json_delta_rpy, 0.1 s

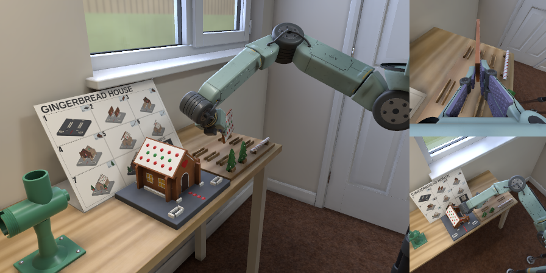R 705 147 117, 24 -81 -54, -92 -37 15, 8. Base. Camera 154 910 475, 59 -72 -38, -77 -63 0

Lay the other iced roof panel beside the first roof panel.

{"arm": {"position": {"x": -4.4, "y": 11.4, "z": 1.7}, "rotation": {"roll": -0.9, "pitch": 1.5, "yaw": 3.7}}}
